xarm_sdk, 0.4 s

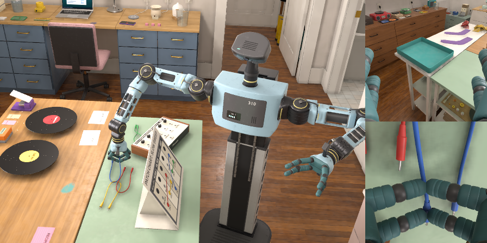R 256 -592 20, 0 -1 -100, 46 -89 1, 0, tips 19 -6 109, 19 7 109, -19 9 109, -19 -7 109. L 545 328 455, 88 -45 -15, -45 -89 0, 112, tips 19 66 131, 19 -66 131, -19 -66 131, -19 66 131. Base. Camera 1701 345 1374, -78 -32 -54, -39 92 2
right.set_servo_cartesian([256.4, -591.6, 20.1, 179.7, 0.2, 27.3])
right.set_gripper_position(0)
right.move_thumb(18.6, -6.2, 108.9)
right.move_index(18.6, 6.6, 108.7)
right.move_middle(-18.6, 8.6, 109.4)
right.move_ring(-18.6, -7.0, 108.8)
left.set_servo_cartesian([544.7, 328.3, 455.4, 178.8, -81.3, -25.8])
left.set_gripper_position(850)
left.move_thumb(18.6, 66.1, 131.1)
left.move_index(18.6, -66.1, 131.0)
left.move_middle(-18.6, -66.1, 131.0)
left.move_ring(-18.6, 66.1, 131.0)
base.move(0.0, 0.0, 0.0)

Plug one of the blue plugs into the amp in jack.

right.set_servo_cartesian([256.6, -591.3, 25.0, 179.7, 0.2, 27.3])
right.set_gripper_position(1)
right.move_thumb(18.6, 2.0, 101.8)
right.move_index(18.6, -6.5, 98.6)
right.move_middle(-18.6, -4.4, 98.4)
right.move_ring(-18.6, 6.0, 97.8)
left.set_servo_cartesian([544.9, 328.3, 455.3, 178.2, -81.3, -25.3])
base.move(0.2, 0.1, 0.0)
